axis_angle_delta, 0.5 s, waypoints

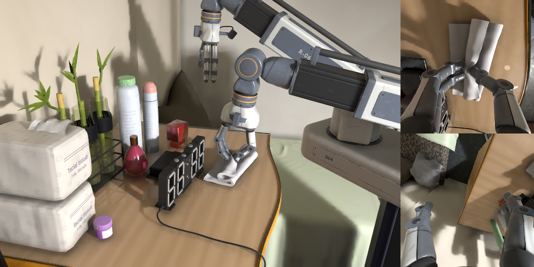R 301 -554 185, 6 -8 -99, 39 92 -6, 126, tips 0 -75 146, 12 74 147, -12 74 147. L 397 -278 34, 7 -11 -99, -55 83 -14, 6, tips 0 12 144, 12 -12 146, -12 -11 145. Camera 929 377 476, -50 -76 -41, -84 55 1

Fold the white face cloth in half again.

right position: 0.0 0.0 0.0
left position: 0.3 0.1 5.0; rotation: 0.08 -0.09 -0.99 4.0; gripper: 3.8; thumb: 0.0 1.7 0.2; index: 0.0 -1.6 0.1; middle: 0.0 -1.6 0.1
